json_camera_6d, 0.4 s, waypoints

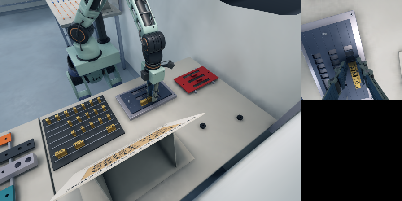R 7 -25 771, -1 65 76, 55 64 -54, 28. Base. Camera 618, 1 -65 -76
{"arm": {"position": [0.007, -0.025, 0.771], "rotation": [0.838, -0.408, 0.363, 0.546, 0.638, -0.543], "gripper": 0.028}, "base": [0.000, 0.000, 0.000]}

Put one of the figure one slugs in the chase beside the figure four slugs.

{"arm": {"position": [-0.028, -0.037, 0.745], "rotation": [0.837, -0.409, 0.363, 0.546, 0.637, -0.544], "gripper": 0.028}, "base": [0.000, 0.000, 0.000]}
